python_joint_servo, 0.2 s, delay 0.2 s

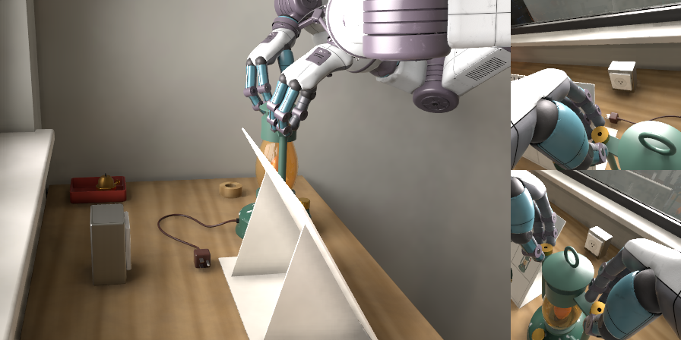R joints 33 52 1 111 80 -84 -2, 602 -365 263, -14 24 -96, 86 50 0, 20, tips 21 38 154, 34 75 155, 10 80 155. L joints 104 3 -96 105 53 -108 149, 598 -208 261, 20 -20 -96, -71 -71 0, 18, tips 22 -40 153, 34 -83 154, 9 -75 154. Torso joints 525. Base. Camera 823 1136 598, -11 -95 -30, -99 11 3
right.servo_j([0.584, 0.909, 0.012, 1.935, 1.391, -1.474, -0.034])
right.gripper.move(0.020)
right.move_thumb(0.021, 0.038, 0.154)
right.move_index(0.034, 0.075, 0.155)
right.move_middle(0.010, 0.080, 0.155)
left.servo_j([1.807, 0.060, -1.675, 1.841, 0.930, -1.893, 2.599])
left.gripper.move(0.018)
left.move_thumb(0.022, -0.040, 0.153)
left.move_index(0.034, -0.083, 0.154)
left.move_middle(0.009, -0.075, 0.154)
torso.move(0.525)
base.move(0.000, 0.000, 0.000)

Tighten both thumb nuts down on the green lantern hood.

right.servo_j([0.560, 0.911, 0.028, 1.964, 1.349, -1.453, 0.038])
right.gripper.move(0.001)
right.move_thumb(0.022, 0.050, 0.150)
right.move_index(0.033, 0.070, 0.153)
right.move_middle(0.008, 0.071, 0.152)
left.servo_j([1.818, 0.088, -1.685, 1.874, 0.904, -1.834, 2.526])
left.gripper.move(0.013)
left.move_thumb(0.022, -0.043, 0.152)
left.move_index(0.034, -0.079, 0.154)
left.move_middle(0.009, -0.073, 0.153)
